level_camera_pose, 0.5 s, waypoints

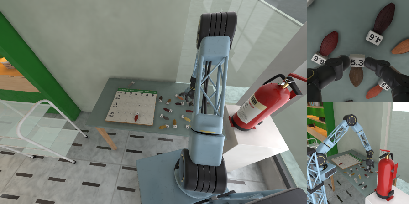R 316 863 688, 0 100 0, -33 0 94, 22, tips 0 -25 175, 30 108 171, 0 20 177, -30 108 171. Camera 916, 0 78 62, 100 0 0
R579716422500600500467500594022t500500500i500500500m500500500r500500500

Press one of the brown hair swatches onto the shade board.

R548710422500600500510500599008t500512496i500494502m500480493r500494502
